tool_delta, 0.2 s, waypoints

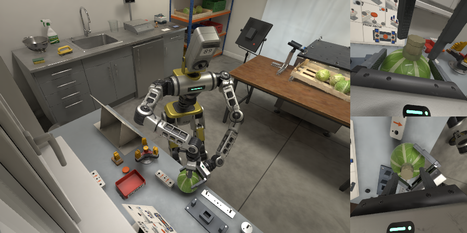R 118 889 588, 0 100 -1, 17 1 99, 56. L 105 946 579, -86 16 -48, -48 0 88, 110. Base. Camera 1041, 3 65 76, 100 -4 0

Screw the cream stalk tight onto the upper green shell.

R502501479 L512500497501499500500
